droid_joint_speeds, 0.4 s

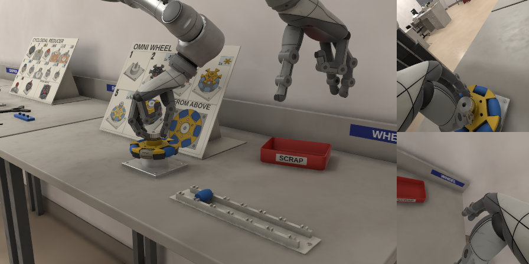R joints 67 57 -53 103 -125 80 -122, 653 -173 1015, 0 0 -100, 100 0 0, 104, tips 9 -10 133, 26 112 135, 7 113 135, -11 43 71. L joints 83 44 -91 106 119 -88 -120, 491 149 883, 0 1 -100, 98 -22 0, 22, tips 15 -32 134, 27 -70 135, 6 -70 135, -11 -45 62. Torso joints 729. Camera 243 -661 1114, 39 88 -26, 91 -40 0

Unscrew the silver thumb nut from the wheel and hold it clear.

[0.00, 0.00, 0.00, 0.00, 0.00, 0.00, 0.00, 0.00, 0.000, 0.000, 0.000, 0.000, 0.000, 0.000, 0.000, 0.000, 0.000, 0.000, 0.000, 0.000, -0.13, 0.48, 0.02, 0.19, 0.22, 1.06, 1.36, 0.93, 0.000, 0.004, 0.002, 0.000, 0.000, 0.000, 0.001, -0.003, 0.000, 0.000, -0.005, -0.003, 0.002]
